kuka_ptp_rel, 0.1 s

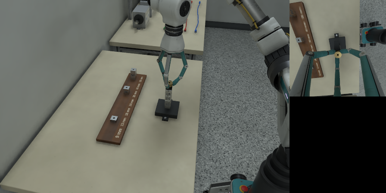R joints 150 28 -119 98 -51 83 94, 509 -37 135, 0 0 -100, -80 60 0, 18, tips 0 -15 198, 14 7 199, -14 6 199. Torso joints 179. Base. Camera 433 732 667, 17 -77 -61, -98 -22 0

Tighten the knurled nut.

PTP_REL {A1 0.27, A2 -0.15, A3 -0.28, A4 0.07, A5 0.19, A6 -0.19, A7 11.83}
GRIP(2.6)
